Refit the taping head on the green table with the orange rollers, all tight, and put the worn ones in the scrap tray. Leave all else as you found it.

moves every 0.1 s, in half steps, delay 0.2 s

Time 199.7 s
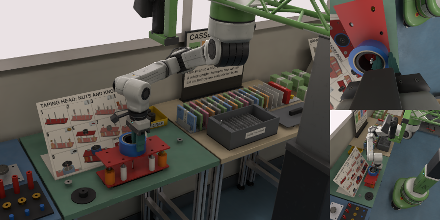C526 R477697561501600499553499415021e521635632

R500506500
R500504500
R502504501
R500504503
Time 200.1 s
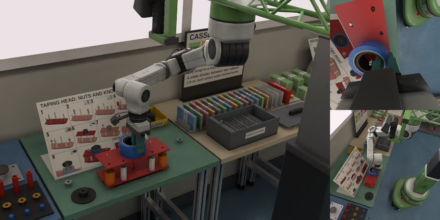C526 R477700561501600499553499415021e521636632

R499506502
R498506499
R501504498
R500504500
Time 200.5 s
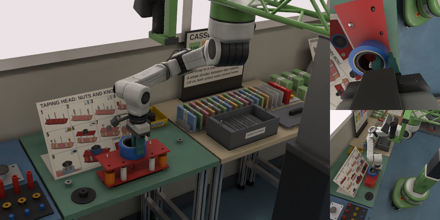C526 R477702561501600499553499415021e521636631

R500504500502500501510
R500502500502500501509
R501500498502500501500
hold
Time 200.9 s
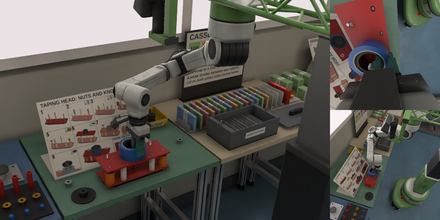C526 R477703561500600500553500415021e521637631

hold
hold
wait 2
R502486501
R502468501
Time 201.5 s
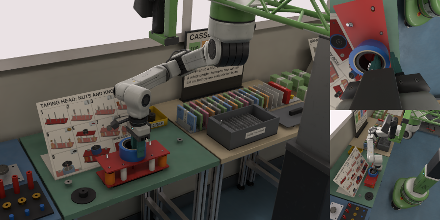C526 R477703561500600500553500415030e521637631

R499442502e493482507
R498424499500500500510
R498424499500498500500
R494436498500494500500
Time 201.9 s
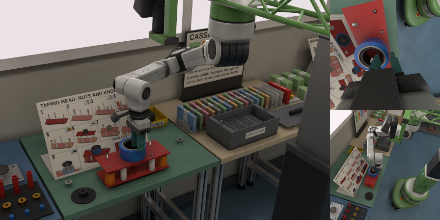C526 R477692561500600500553500415030e519633632

R476460495500484500500
R455486490500470500500
R430516485500454500500
R412536479500440500500
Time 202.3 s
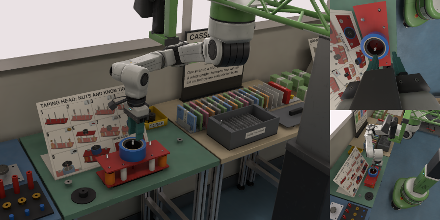C526 R472683560500600500563500422040e513627632

R400552478500434500500e430498457
R399560477500432500500e432504451
R399564477500430500500e432506447
R397564479499430502500e435508444
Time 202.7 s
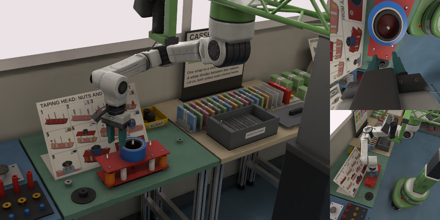C526 R453693556501600500590499457040e498626624

R397564479499430502500e438510439
R397564479500430503500e439512430
R399564477500432503500
R403566478499434502500
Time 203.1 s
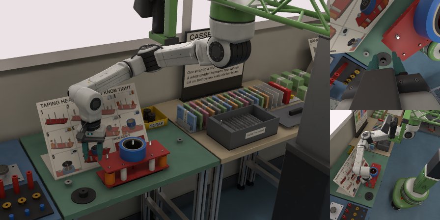C526 R431706551501600500600499507040e484628611

R421568483499444502500
R442564488500460503500
R467552494500478503500
R487536498
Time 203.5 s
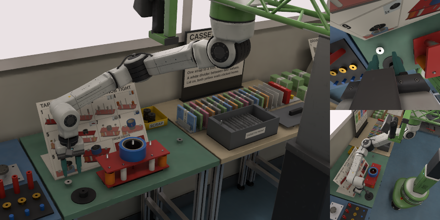C526 R415720548501600500589499545040e475632595

R497520500
R500508500
hold
hold
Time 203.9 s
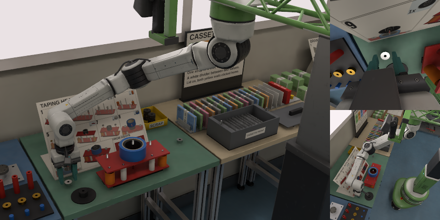C526 R413725547500600500588500548040e475634591

hold
R502506501
R502514501
R500518500
R501516498500498500460
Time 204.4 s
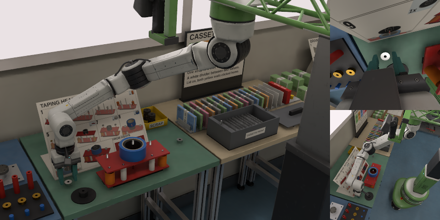C526 R413727548500600500588500548040e475635591

R501512498
R500506500500500500500
hold
hold
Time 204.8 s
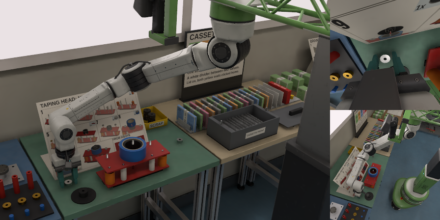C526 R413729547500600500588500548037e475636590

hold
R500500500
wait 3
R502486501
R503470502500498500500
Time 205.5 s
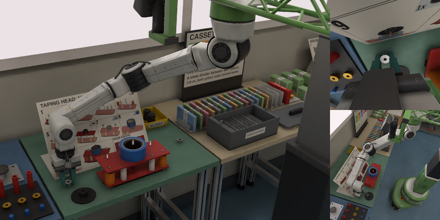C526 R413729547500600500588500548026e475636589

R513452506500486500500
R531442512500470500500
R554432524500446500500
R576430534501424498500
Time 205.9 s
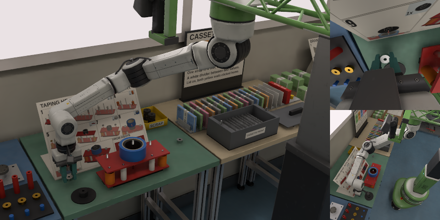C526 R416721549499600500582501557026e476631597

R589430541500410497500e548452591
R595434543500404497500e552450586
R593440542501406498500e552448576
R585448539501414498500
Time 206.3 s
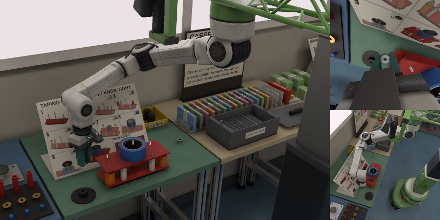C526 R433706557499600500535501594026e485621615

R567468530500432497500
R547492521500452497500
R526512509501474498500
R509518504500490500500
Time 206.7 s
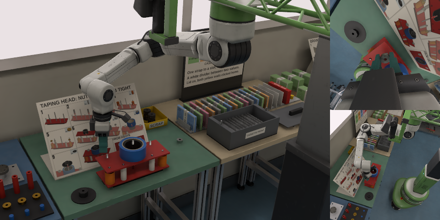C526 R447700563500600500486500599026e494613625

R502516501
R500510500500500500500
hold
R500502500
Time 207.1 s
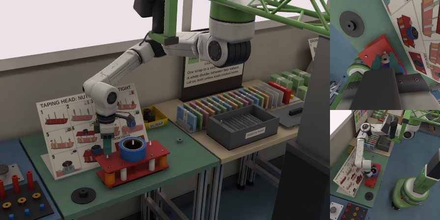C526 R448703564500600500482500598026e494615625

hold
R500500500
hold
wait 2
R501502498
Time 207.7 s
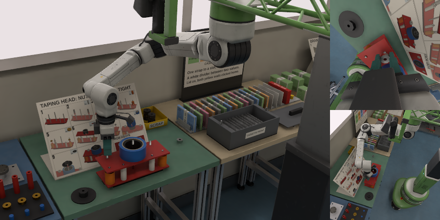C526 R448703564500600500482500598026e494615625

R500506497
R500510497
R500510500
R502510501
R500510500
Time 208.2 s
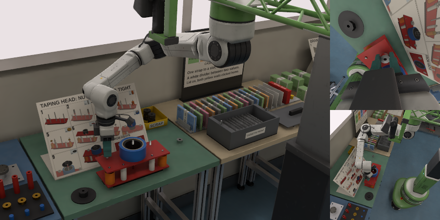C526 R448705563500600500482500598026e494616625

R500510500
R500506500
hold
hold
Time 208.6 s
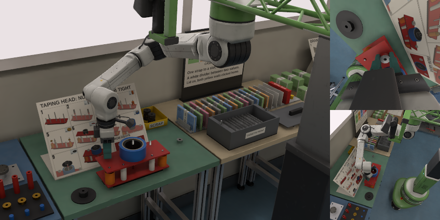C526 R448707563500600500482500598026e494617624

hold
R503500500500548500500
R503500500500596500500e518532503
R503500500500620500500
R501500498500622500500
R503500500498622499500
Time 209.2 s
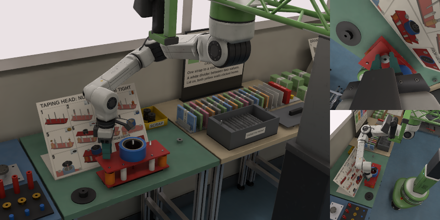C526 R448707563500600500525500597026e496622624

R502500501498622499500e524544497
R502500501500622500500
R502500501500622500500
R502500501500622500500e526546491
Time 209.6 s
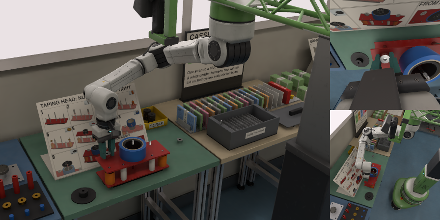C526 R448707563500600500590500543026e501630624

R502500501500622500500
R502500501500622500500
R502500501500622500500e528550485
R503500500500622500500
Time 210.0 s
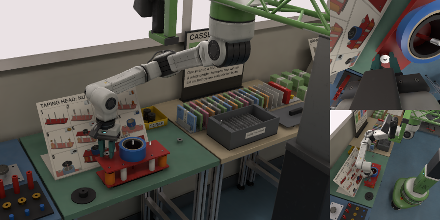C526 R448707563500600500591500459026e505638622

R503500500500622500500
R503500500500622500500e527554475
R503500500500622500500
R503500500500622500500
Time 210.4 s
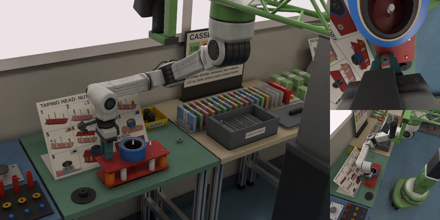C526 R448707563500600500527500404026e510649617

R503500500500622500500e528554461
R503500500500622500500
R503500500498622499500
R503500500498622499500
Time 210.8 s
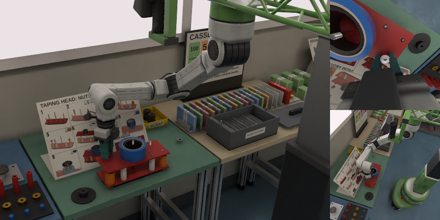C526 R448707563500600500444500417026e516660610

R503500500500622500500
R503500500500622500500e523550440
R503500500500616500510
R503500500500574500500
